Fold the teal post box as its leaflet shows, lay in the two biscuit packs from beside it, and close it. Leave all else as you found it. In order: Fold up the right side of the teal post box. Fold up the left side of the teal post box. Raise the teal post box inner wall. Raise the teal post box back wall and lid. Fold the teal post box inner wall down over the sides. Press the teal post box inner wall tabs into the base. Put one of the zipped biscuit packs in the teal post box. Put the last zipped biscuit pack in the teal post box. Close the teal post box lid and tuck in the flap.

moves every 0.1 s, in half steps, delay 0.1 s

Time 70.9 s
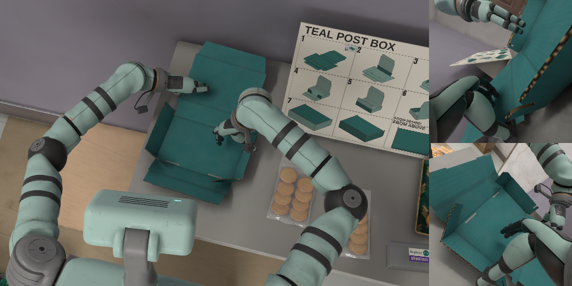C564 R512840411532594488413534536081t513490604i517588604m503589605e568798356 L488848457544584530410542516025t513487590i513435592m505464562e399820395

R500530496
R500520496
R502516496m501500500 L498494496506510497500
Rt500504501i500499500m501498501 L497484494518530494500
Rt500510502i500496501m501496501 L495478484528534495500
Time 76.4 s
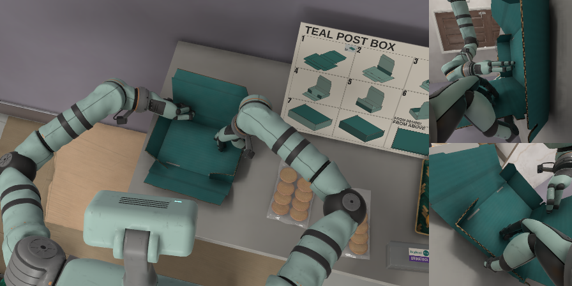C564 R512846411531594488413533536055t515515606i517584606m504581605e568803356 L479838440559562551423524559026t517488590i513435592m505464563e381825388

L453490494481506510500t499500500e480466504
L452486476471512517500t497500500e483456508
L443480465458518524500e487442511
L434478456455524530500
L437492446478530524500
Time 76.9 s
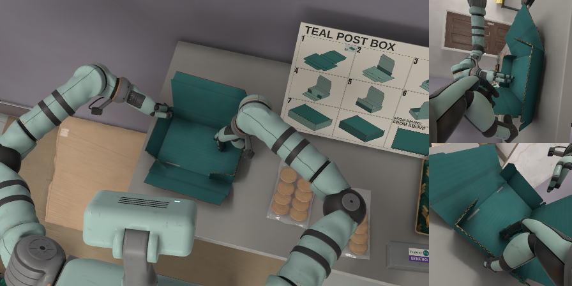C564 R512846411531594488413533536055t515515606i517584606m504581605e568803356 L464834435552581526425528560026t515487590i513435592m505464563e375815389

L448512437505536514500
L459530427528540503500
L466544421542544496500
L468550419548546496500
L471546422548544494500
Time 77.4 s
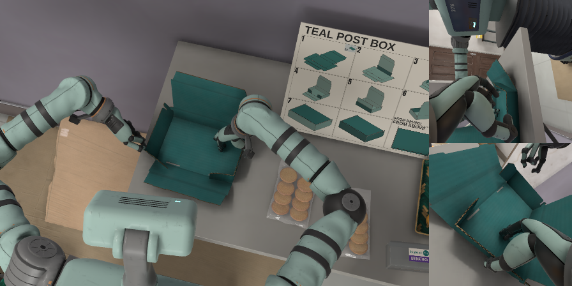C564 R512846411531594488413533536055t515515606i517584606m504581605e568803356 L451840416554580524450508586026t515487590i513435592m505464563e364813382

L478536440536534495500e467510465
L486524461522522498500
L496514480510512499500
hold
hold
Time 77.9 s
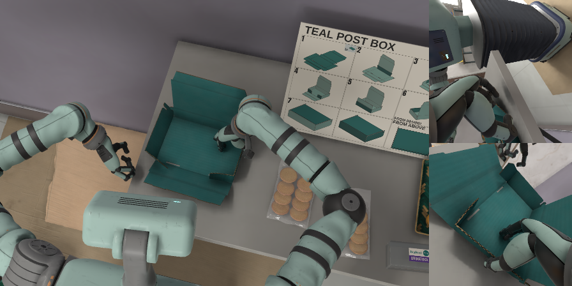C564 R512846411531594488413533536055t515515606i517584606m504581605e568803356 L447846404563572530470487594026t515487590i513435592m505464563e355816374

hold
Lt500500501i500499501
Lt500503507i500494508m500499510
Lt501510512i502485513m499492527
Lt499518512i503481511m498468539
Lt500519507i504487505m499449532
Li503495501m499455516
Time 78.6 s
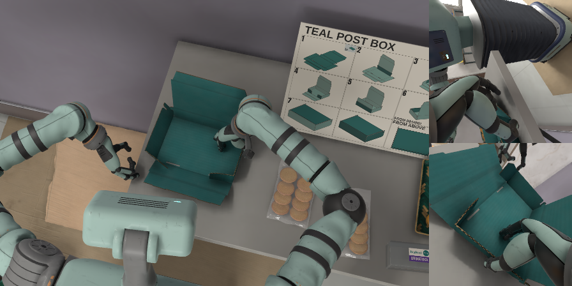C564 R512846411531594488413533536055t515515606i517584606m504581605e568803356 L447846404563572530470487595047t515497602i514419604m504456590e355816374

Lt498505500i502497499m500477502
Lt498502499i501497499m500491499
hold
Lt499495501i500503500m500504500
Lt500489503i500505501m500505500
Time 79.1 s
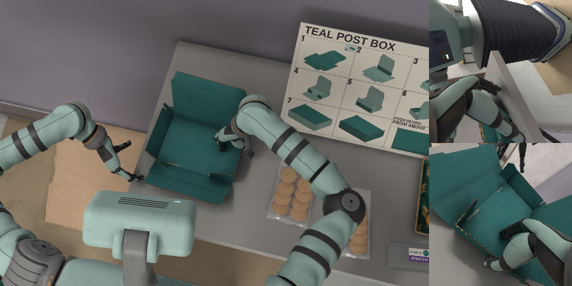C564 R512846411531594488413533536055t515515606i517584606m504581605e568803356 L447846404563572530470487595081t513510603i517413605m503412605e355816374

L510500495496498500500t500497501i501500500m500501500
L529500491492494501500t500498501i500499500m500501500
L541502488490490503500t500485502i500506501m500507500
L541504488492488503500t500501500i500496499m500502500
L529496493480488500500t500498500i500498499m500501500
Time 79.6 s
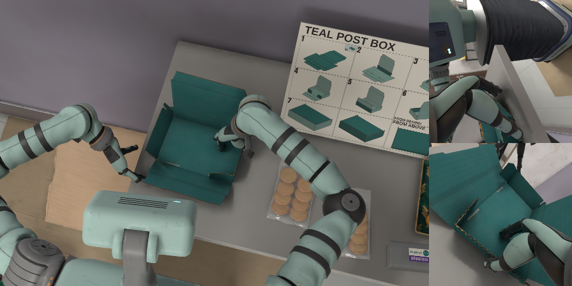C564 R512846411531594488413533536055t515515606i517584606m504581605e568803356 L452846403561574529466492594071t513501606i518419607m503417605e358817376

L514484505455492496500t501487500i500507501m500504500
L505476516441492491500t501471499i499518502m500510500
L504476522437490488500t501478499i500514502m500508500e532518517
L506476524436488486500t500518498i500491498m500494500e543560506
L508478523440482485500t499528498i501485497m500489499e555600489
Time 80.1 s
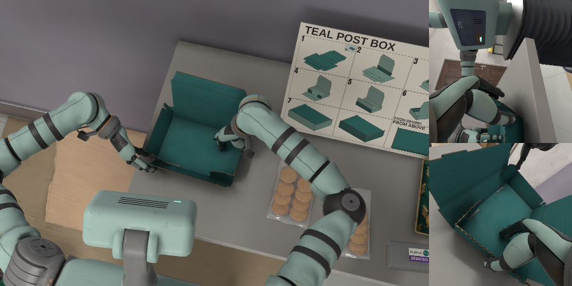C564 R512846411531594488413533536055t515515606i517584606m504581605e568803356 L457842404563578501458532585036t514478606i517432608m504426606e365820381

L516490519455482488500t498531496m500488499e557596485
Rt500502500 L529500505479490494500t498521495m500493499e546556494
Rt500505500 L538504494t498511497e535524505
Rt501506500 L538502494t499499501m499499500
L533502505491490509500t499493502
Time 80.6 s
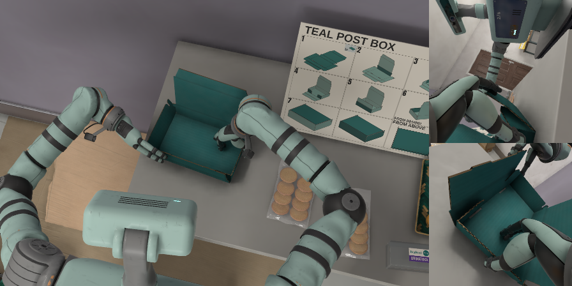C564 R512846411531594488413533536054t515516606i516585606m504581605e568803356 L463838407569570484454561565081t513512602i518417605m504413605e377838379

Rt500503500 L528502523472474523500t500491502m499501500
Rt500501500 L527502532467462533500t500490503i500503501m500502501
L527506528471458539500t498489502i500505501m500504501
Ri502501500 L524510520484460542500
L521514512496468543500
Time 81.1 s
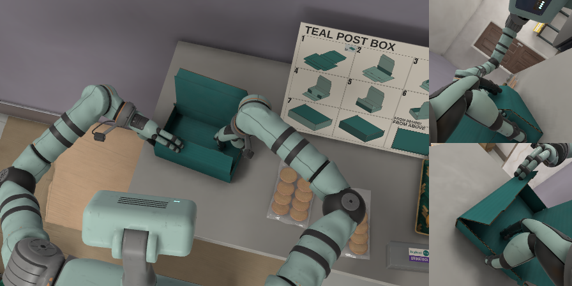C564 R512846411531594488413533536051t515519606i516583606m504581605e568803356 L470839412555582483427557537079t515508604i518420606m505413605e378833383

L514518503504480542500
L505522491510492539500
L503522490509498529500
L501514494505500514500
Lt501494501i500502500m500501500
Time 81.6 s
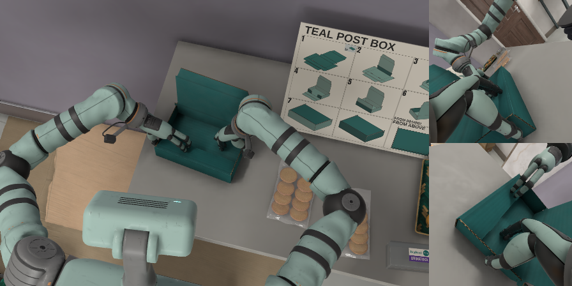C564 R513846411531594488413533536051t515518606i516583606m504581605e568803356 L471843414525597493406526524072t512503605i517421606m504416606e378822388

Lt501493501i500504500m500502500
Lt501491501i500505501
R502496496t497502499i502499499m500494500 Li500506501m500502500
R502470496i502493499m500489500 Lt501494501i501504501m500501500
R500454496500508500500i501491499m500488500 Lt501497500i501503500m500499500
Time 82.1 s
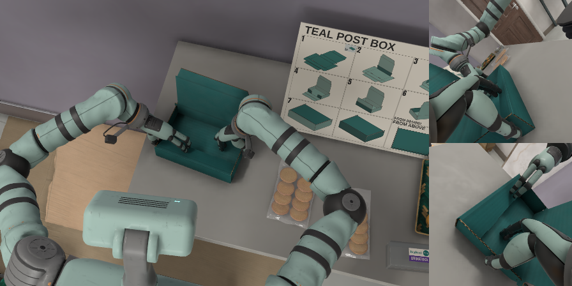C564 R513846411532594488413534536050t515519606i517583606m504580605e568802356 L471844414524597494406525524070t512501605i517419606m504418606e378821388

R497464494504522504500t499500499i500490499m500488500 Lt501498500i501502500
R497474490507536509500t500499499i500488500m500495500 Lt500499500
R497474488509546513500i500494500m500495500 Lt501500500i500502500m500499500
R497474488511552515500t500498500i500494500m500498500 Lt500501500
R495476486513556515500t500496500i500496500 Li500501500
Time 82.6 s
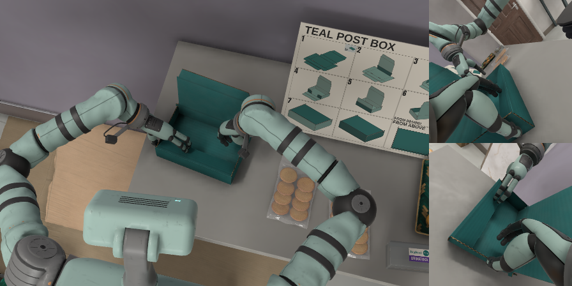C564 R512836409522596486424527559035t513519604i518567605m504566605e573796352 L471844414524597494406525524070t512501605i517419605m504417606e378821388

R488482483511556513500i500497500 Li501502501
R482494482511556507500 Lt500501500i501500501
R478502480510558503500 Li501499501
R478504478510558503500
R478504478510558503500 Lt500502500i500499500
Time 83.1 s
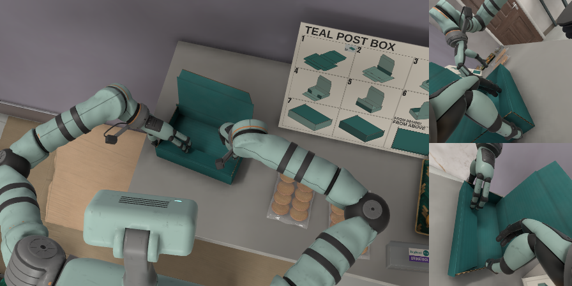C564 R507832406507599490464512593036t513515604i518564605m504564605e577790349 L471844414524597494406525524073t512503605i517417606m504417606e378822388

R476506478510558503500
R476506480510558501500
R476504480508558501500
R480514482506550501500 Li501501500
R487534487504536500500 Li501501500
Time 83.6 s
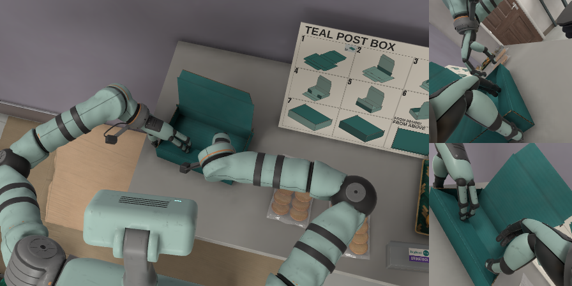C564 R501833401501600497519502598036t513515604i518564605m504564605e568782356 L471844414524597493406525524076t512505605i517416606m504417606e378822388

R493544493502522500500 Li501502500
R498540496 Li501502500
R500534498 L505504506505504514500
R502530498 L510500525512508537500
R502526498 L513500535517508553500i501503500
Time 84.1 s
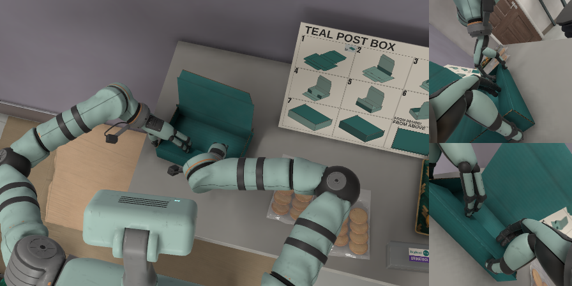C564 R499842399501600499537500593036t513515604i518564605m504564605e561784360 L471844414520598495406521526076t512505605i518415605m504417606e380820389

R502526496 L515502531519502556500i500501500
R500520496 L512508521517498553500
L509514513514498543500
Rm500499500 L507516507511498529500
L502516504505500514500
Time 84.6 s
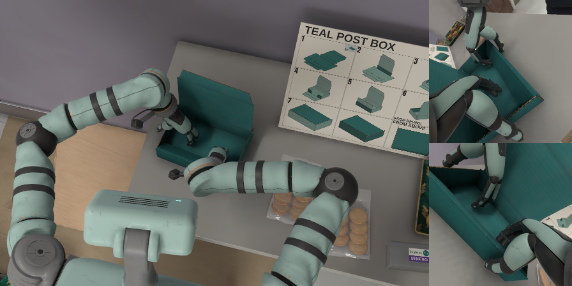C564 R499847399501600499536500593037t513515604i518564605m504564605e561787361 L473846423473596509408471527075t512505605i518417605m504417606e398805398

L498514500
Ri500499500
R500504500 Li500499500m499498500
hold
Lm499497501
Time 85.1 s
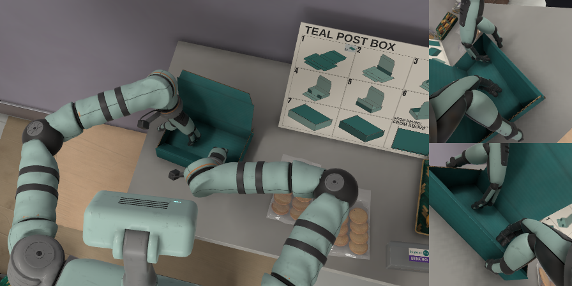C564 R499847399501600499536500593037t513515604i518564605m504564605e561787361 L474847423468594511410467527074t512505605i518418605m504418605e401804399

R501502494t500505500i500501500m499500500 Li499499501
R503502488500502500500m499500500
R502502484m499500500 Lm498497500
R499504484498502500500t500504500m500499500 L498514498i499498499m498497500
R497504488i500499500m501499500
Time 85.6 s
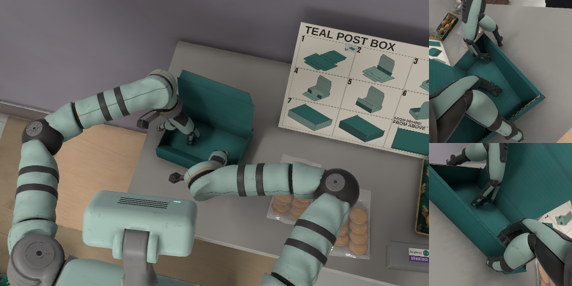C564 R499847397501600499537500593034t513519604i518566605m503566606e562787360 L473847423469594511409467527074t512505605i518418606m504418605e400804398

R495504488t500503500i500499500 Lm498496500
R495504488t500503500i500499500 Li500497499
R495502488t500503500i500499500 Li500497499
R495502492t500503500i500499500
R498502496t500503500i500499500m500499499 Li500497499
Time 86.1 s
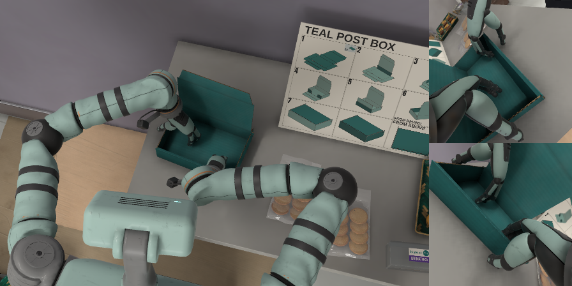C564 R498848394501600499538501593031t513524604i518567605m504567606e561786361 L474847423469594511409467527074t512505605i518418606m503418605e400804398

Ri500499500 Lm499495501
Rt500502500i500499500 Li500497499
Rt500502500i500499500m500499500
Rt500503500i500499500 Lm499494500
Ri500499500
Rt500502500i500499500m500499500
Rt499503500i500499500 Lm499493500
Ri500499500
Rt500503500i500499500
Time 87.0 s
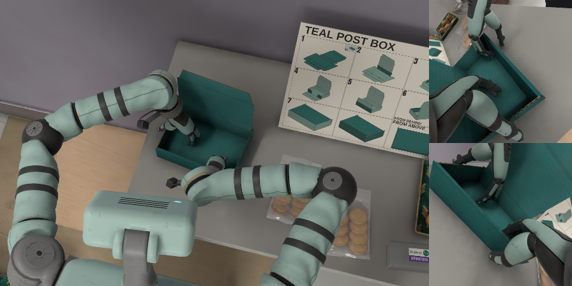C564 R498848394501600499538501593026t513529604i518568606m504568606e560786361 L474847423469594511409467527075t512505605i518416605m503418605e400804398

Rt500503500i500500499
Ri500500499
Rt500503500i500499500 Lm499493500
Rt500503500i500499500 Lm499492500
Rt500503500
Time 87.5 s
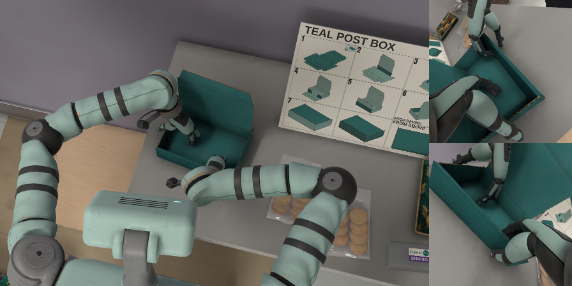C564 R498848394501600499538501593023t513533604i518569605m504569606e560786361 L473847423469594511409467527075t512505605i518416605m503418605e400804398

Rt500501499i500498500m500498499 Li500499500
Rt501511495i500490500m500494499
Rt503523487i499482497m500490497
Rt505529481i499476494m500487496
Rt504527482m500488497 Lm499491500
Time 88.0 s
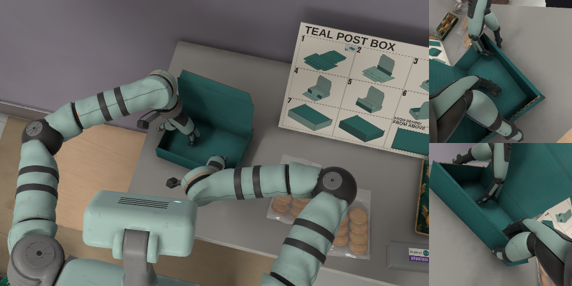C564 R498848394501600499538501593015t513539603i518566605m504566605e560786361 L473847423469594511409467527075t512505605i518416605m503418605e400804398

Rt504527482i500478494
Rt504527483
Rt505527483m500491498 Li500500501
Rm500492498
Rt504523485i499484495m500493498
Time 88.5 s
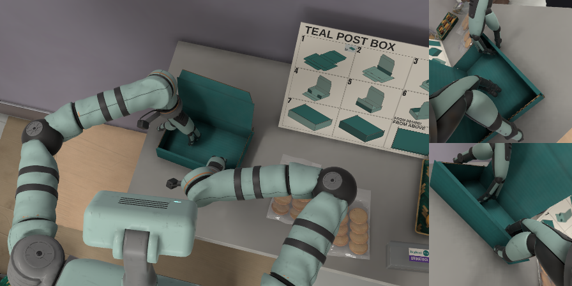C564 R498848393501600498538501593001t513545600i518558604m503559604e560786361 L474847423469594511409467526076t512505605i517416605m503417605e400804399

hold
Ri499483495m501492498 Li501500499m500491500
Rt505524485
R500500502t504518489i500487496m500493498
R503498510t501507497i500495499m500498499 Li501501499m501491500
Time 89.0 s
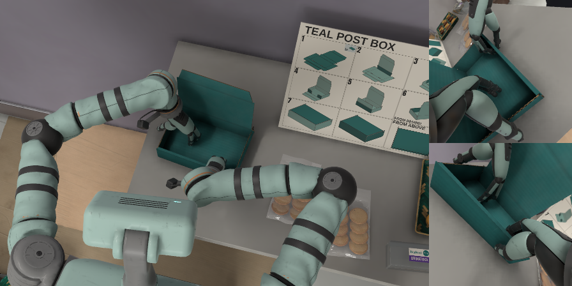C564 R498848394501600499538501593001t513545601i517558604m504559604e560786361 L474847423469594511409467526076t512505605i518416605m503417605e400804398

R505494516t500500499i500501500m499501500 Li500501500
R505478514t500499499i500502500m500502500
R501460508502500500500t501500499i500503500m500503500
R492450499508500497500t501503498i500501500m500501500 Lm502491500
R487448491514500495500i500499500m500499500 Lm503492500
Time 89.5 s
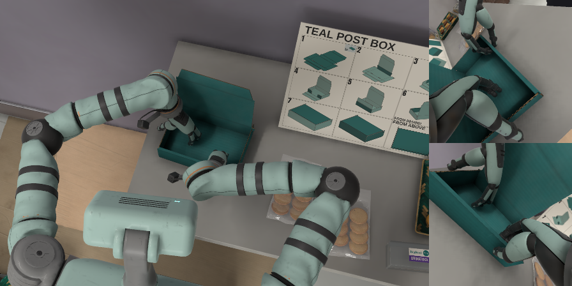C564 R499843396501600499538501593009t512539603i517559604m503560604e561783360 L474847423469594511409467526075t512505605i518417605m502417605e400804398

R489466487t501505498i500497500m500497500
R493490485504500500500t500494501m500497500
R497500490502500500500t500485503m500497501
Rt500483503i500498501m500497501 Lm503493501
Rt500487502
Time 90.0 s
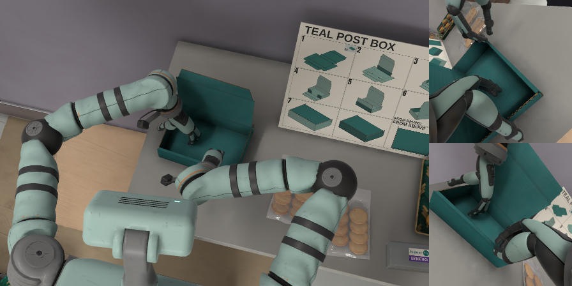C564 R496835393503600506538493592008t512537602i517557604m503558604e558776360 L474847423469594511409467526075t512505605i518417605m503416605e400804399

Lm503493501
R500504500t500496501 Lm504492500
R506506503500494500500
R513508505500490500500e527528491
R510512503500492500500 Lm504493500
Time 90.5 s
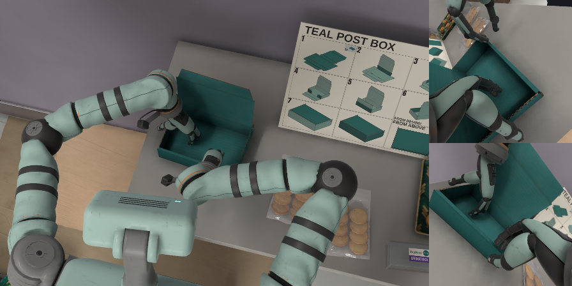C564 R497836394503600506536494593019t512523605i517556605m503556605e559777360 L474846424469594511409467526075t512505605i518417605m503416605e400804398

R504516500
R498516498
R498516498
R500522498 Lm502493500
R500526498
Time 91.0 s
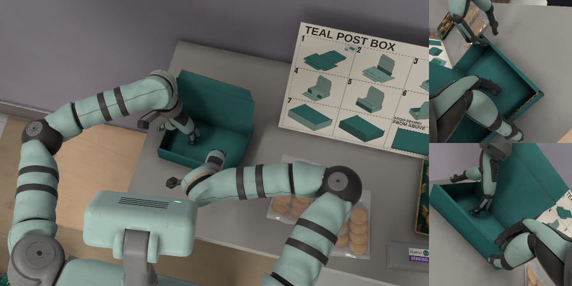C564 R498838394503600506533493594020t512523605i517556605m503555604e562781359 L474847423469594511409467526075t512505605i518417605m504416605e400804398

R500524498i501499500m501500502
R500516498 Lm501494500
Ri501498499
Rm500498499 Lm500494500
hold
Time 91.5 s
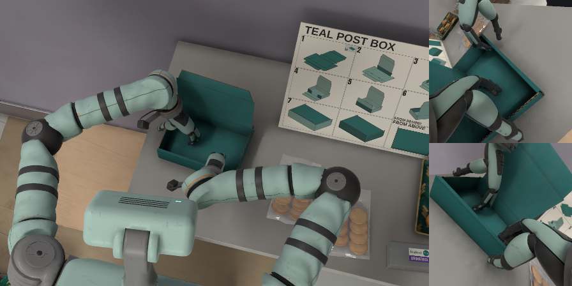C564 R498842394503600506533493594021t512523605i519557605m504557606e562784360 L474847423469594511409467526075t512505605i518417605m505416605e400804399

Ri499497500 Lm500494501
Li500499500m499494501
Rm500498499
hold
Ri500497499m500497499
R500500498
R498488498i500496499m499497499
R498474498 Lm499494501
R500468498
R500472498m500497499
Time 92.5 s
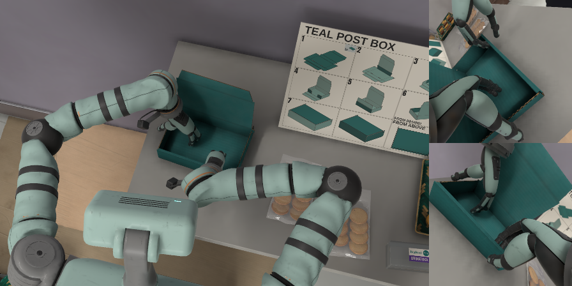C564 R498839394503600506533494594020t512523605i518556605m503556605e562782360 L474847423469594511409467526076t512505605i518416605m504417605e400804399

R500484498i499498499m500499499 Lm499494500
Ri500502500m501501500
hold
Rm500502501
hold
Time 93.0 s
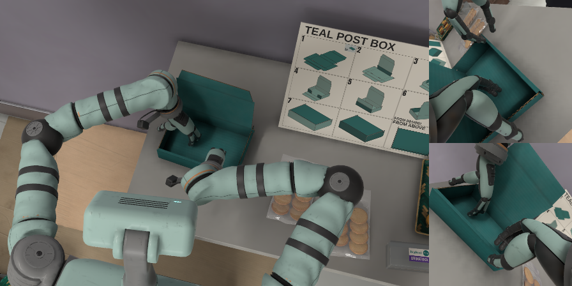C564 R498835394503600506533494594019t512523605i518555605m503555605e562779359 L474847423469594511409467526076t512505605i518416605m504417605e400804399

hold
hold
R500502502 Lm499495500
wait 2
Lm499495501
Li500501501
R500504498
R497508494500502500500
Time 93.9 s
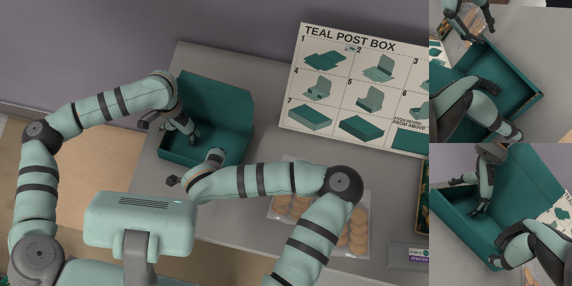C564 R498835394503600506533494594020t512523605i518555605m503556605e562779359 L474847423469594511409467526076t512505605i518416605m504417605e400804399

R497512494 Li500501500
R498514496
R498516498
R500516500 Li500500499
R500520500i500501501 L496514500
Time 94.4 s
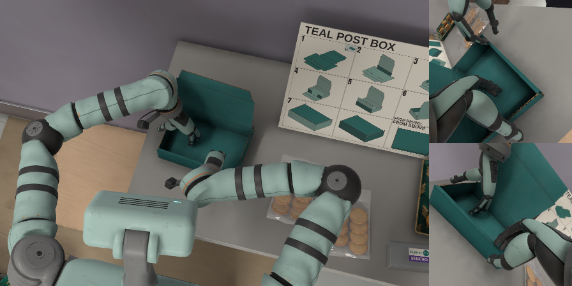C564 R498838394503600506533493594020t512523605i518555605m503556605e561780360 L474847423469594511409467526075t512505605i518417606m503417605e400804399

R500526500m501500501
R500530500 Li500499500
R500534498i500503501m501501502
R500536498
hold
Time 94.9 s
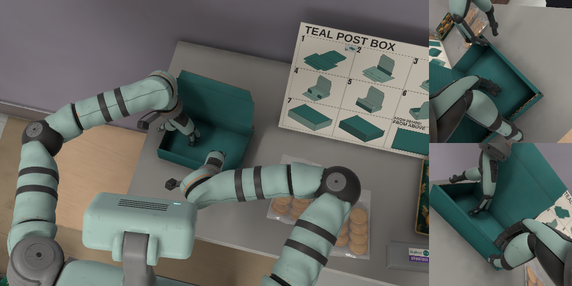C564 R498838394504600508534491594018t512523605i518554605m503555603e561781360 L474847423469594511409467526076t512505605i518417605m503417605e401804398

Ri500501501
Ri500499500m500502506
hold
Rm500503507
Rm500503508
Rm500504508 Lm500495500
hold
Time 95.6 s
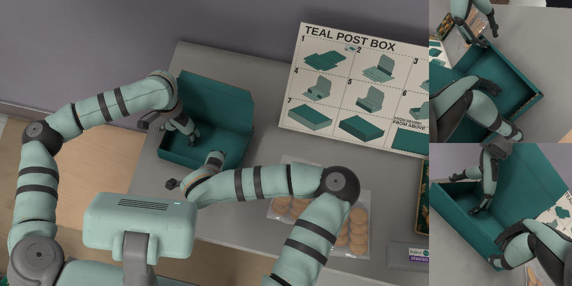C564 R498839394504600508533491594019t512523605i518556606m504553601e561781360 L474847423469594511409467526076t512505605i518417605m503417605e401804399

R497534494m500506509
R497538492
hold
R497540492m500507509
Rm500507508
hold
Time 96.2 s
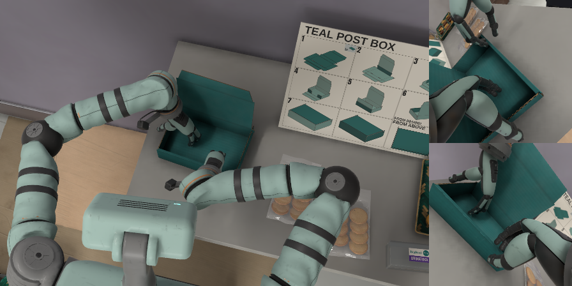C564 R498838394505599509533490594019t512523605i518556606m503553603e561781360 L474847423469594511409467526076t512505605i518416605m503416605e401804399

Li500501501
hold
hold
R497522494m501508508 Li500501500
R499500492 Lm501496501
R500476496
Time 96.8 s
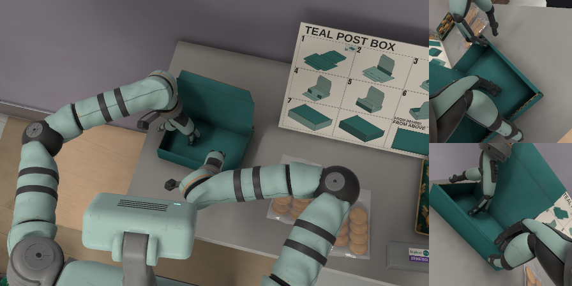C564 R498838394505600508533490594019t512523605i518556606m503554605e561780360 L474847423469594511409467526076t512505605i518417606m503416605e401804399

R498458500m500507503
R498466498m499498497
Rm499495495
Rm500495495 Lm499496501
Rm500498497
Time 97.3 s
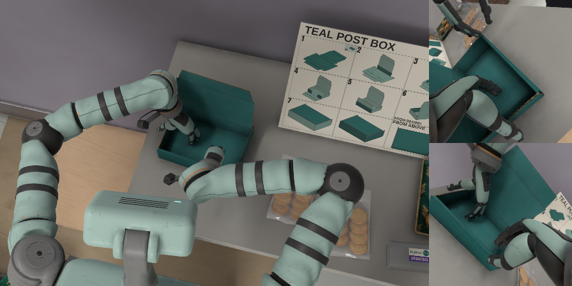C564 R497831393503600506533493594021t512523605i518556606m503558608e561774358 L474846423469594511409467526075t512505605i518417606m504416605e400804399

Li500499500m499497500
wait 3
R500506500 Lm498497501
hold
hold
Li500500499
R508500497498492500500t500495500i500505500m500505500
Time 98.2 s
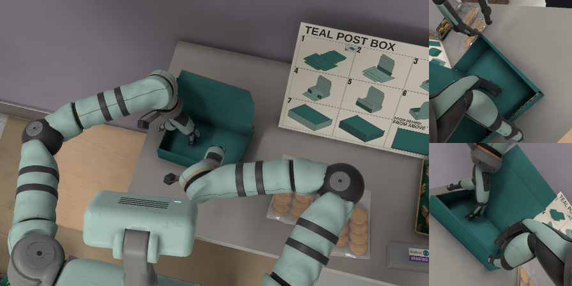C564 R498831393503600506534493594020t512523605i518556606m504556605e561774358 L474847423469594511409467526076t512505605i518417606m504416605e400804399

R523496492498476500500t500489500i500510500m500510500 Lm499497500
R539494486496462500500t500485500i500515500m500515500
R553492483494450501500t500482500i500517500m500517500
R559492482494440501500t500482500i500518500m500518500
R561492482494438499500t501481499i500517499m500518500 Li500500501
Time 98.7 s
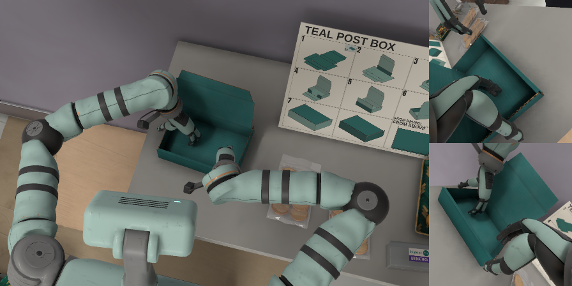C564 R505829390502600503507496600049t512509605i518571606m503571605e576780347 L474847423469594511409467527075t512505605i518417605m504417605e400804399

R559492482494440499500t501482495i500517495m500518497 L494498501498498496500
R557494483494440501500t500483493i500517492m500517494 L490470505495498484500m498497501
R557500485496438500500t501483491i500519488m500517491 L484440505491498473500m500500501
R557510489498438500500t500486492i500515491m500513492 L470424505490496463500m501502500
R558520493498440502500i500511492m500509494 L444434505490500463500m501503500
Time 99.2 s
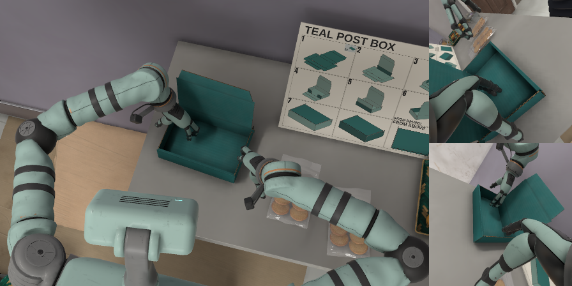C564 R522827385502600500450501586081t513481599i518596601m503598600e593783321 L472840424480598507406479526077t512505605i518417606m502414606e395803398

R560524496500440502500i500507494 L412464504489506469500
R562524498500438500500t498499498i501505495 L394484500489508473500
R562526496500438498500i501504496 L385490499492508475500
R556540493500450500500t500500499i501503496 L399494497492508479500
R549560491500470500500 L429498497495506486500
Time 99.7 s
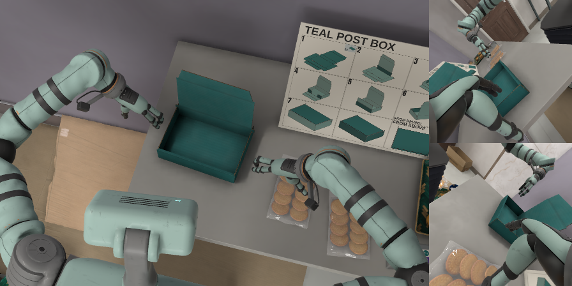C564 R539832384501600501410501544081t512473593i518606595m503607594e596787312 L450828425509600499405509531075t512505605i518417606m503417606e372805389

R539564492500486498500i500503497 L462500498497504492500
R528550493500494498500i500503497
R514530495i500503497 L496502498498500500500
R504514496i500503497
Ri500503497
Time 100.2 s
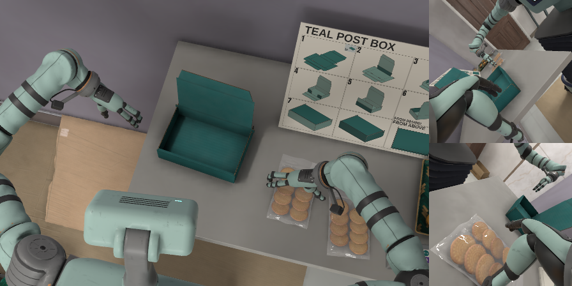C564 R549845382500600501405500530081t512472592i518606595m503607594e597793310 L441828425517598495407517533075t512505605i518417606m503417606e365806385

Ri500502497
Ri500502497
Ri500502497
Ri500503497
R498500496i500503497
Ri500503497
R500500498i500503497
